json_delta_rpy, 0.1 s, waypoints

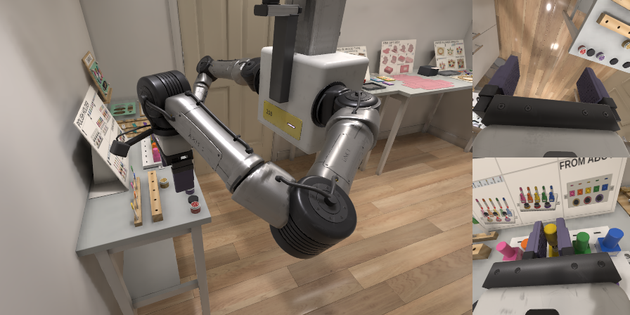R 444 -435 94, 98 -14 -11, -14 -99 0, 19. L 494 164 285, 0 0 -100, 0 -100 0, 94. Base. Camera 590 616 601, -40 -74 -53, -88 47 0

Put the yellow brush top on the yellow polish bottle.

{"right": {"position": {"x": 0.0, "y": 0.0, "z": -6.0}, "rotation": {"roll": 0.0, "pitch": 0.4, "yaw": -0.6}, "grip": 0.12}, "base": {"forward": 0.3, "left": 0.0, "turn_left": 0.0}}
